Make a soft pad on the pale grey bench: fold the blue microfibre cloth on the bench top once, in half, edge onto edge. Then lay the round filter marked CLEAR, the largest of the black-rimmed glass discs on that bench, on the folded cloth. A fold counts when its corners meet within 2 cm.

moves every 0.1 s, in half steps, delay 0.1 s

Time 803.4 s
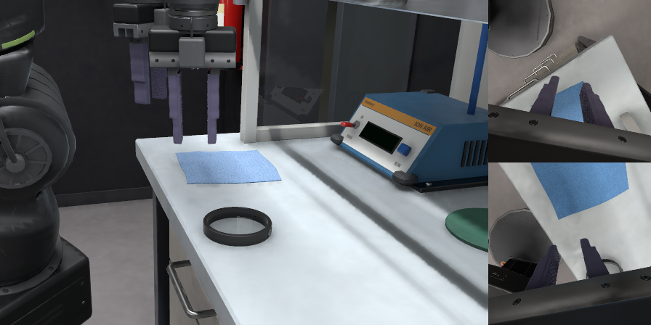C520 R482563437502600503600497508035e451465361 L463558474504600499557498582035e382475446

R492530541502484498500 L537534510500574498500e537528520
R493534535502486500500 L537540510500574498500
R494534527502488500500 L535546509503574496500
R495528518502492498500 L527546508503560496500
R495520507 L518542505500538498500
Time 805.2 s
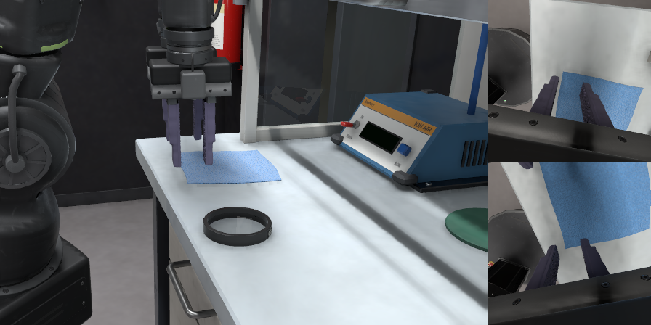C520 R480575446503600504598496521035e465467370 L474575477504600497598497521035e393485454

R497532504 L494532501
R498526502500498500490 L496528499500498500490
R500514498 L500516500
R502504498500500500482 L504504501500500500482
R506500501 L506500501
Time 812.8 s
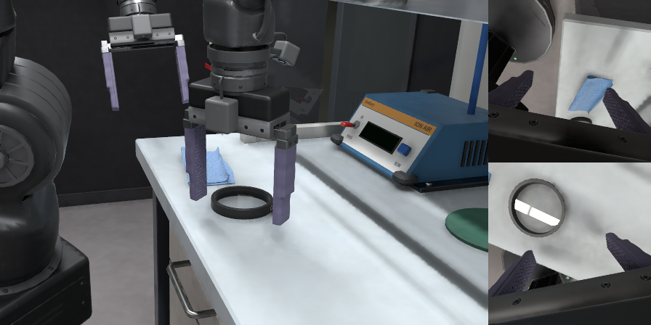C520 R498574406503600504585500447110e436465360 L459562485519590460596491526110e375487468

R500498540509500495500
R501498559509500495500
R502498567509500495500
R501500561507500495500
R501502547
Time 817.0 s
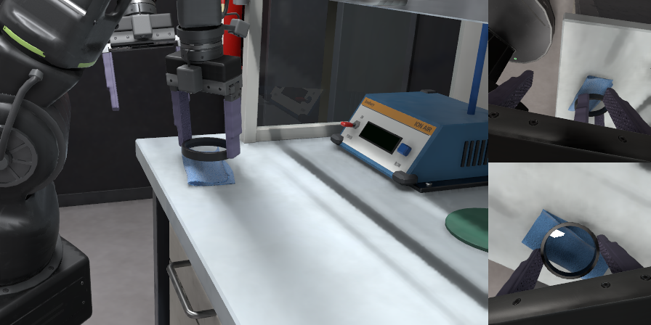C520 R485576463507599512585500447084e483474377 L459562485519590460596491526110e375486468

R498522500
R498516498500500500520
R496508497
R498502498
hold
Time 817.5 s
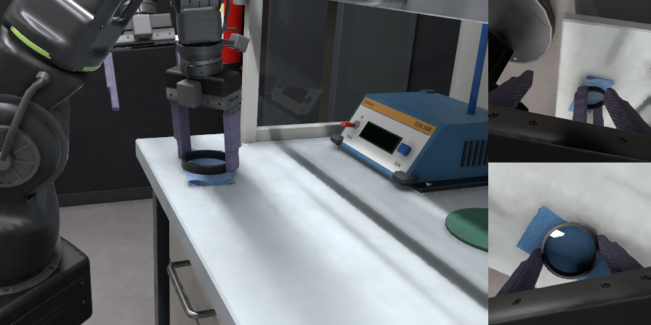C520 R485580463507599512585500447089e485476379 L459562485519590460596491526110e375486468

hold
hold
hold
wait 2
R494480497
R493462495
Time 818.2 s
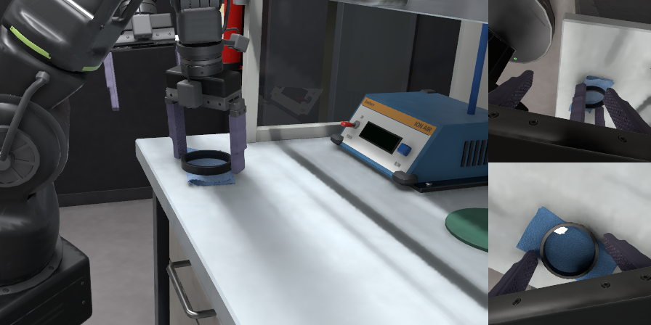C520 R485578463507599511585500447104e484475378 L459562485519590460596491526110e375486468

R487450490
R484442485
R482436483
R478434483
R475430480e408472478
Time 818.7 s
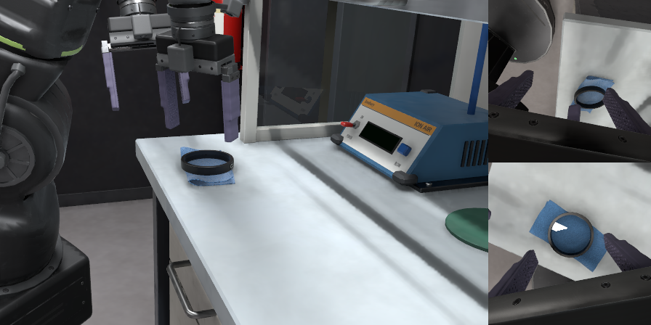C520 R481563460507599512585500447104e467467372 L459562485519590460596491526110e375486468

R473428480
R474440482
R480456487
R491478491
R497492495
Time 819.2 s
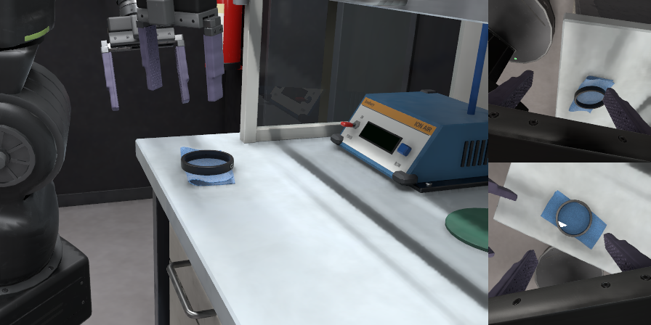C520 R476549456507599512585500447104e451464368 L459562485519590460596491526110e375487468

hold
hold
hold
hold
hold
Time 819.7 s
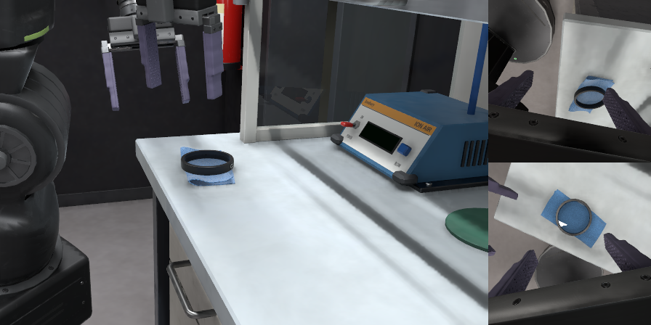C520 R476549456507599511585500447104e451464368 L459562485519590460596491526110e375486468

hold
hold
hold
hold
hold
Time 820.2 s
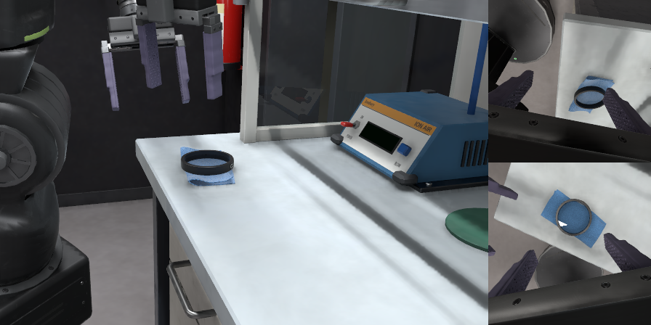C520 R476549456507599511585500447104e451464368 L459562485519590460596491526110e375486468

done
